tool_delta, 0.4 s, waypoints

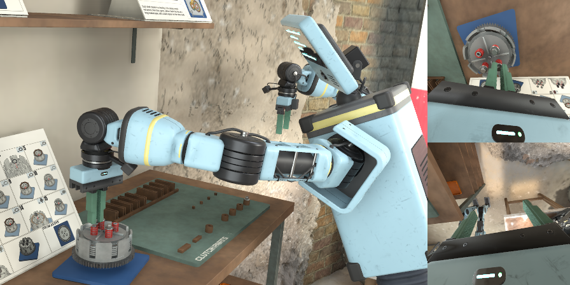R 292 411 2008, 0 100 0, 35 0 94, 100. L -222 473 1157, 0 100 0, -64 0 -77, 9. Base. Camera 602, 2 24 97, 100 -9 0

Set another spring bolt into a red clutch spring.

R500500500 L500500502500500501491
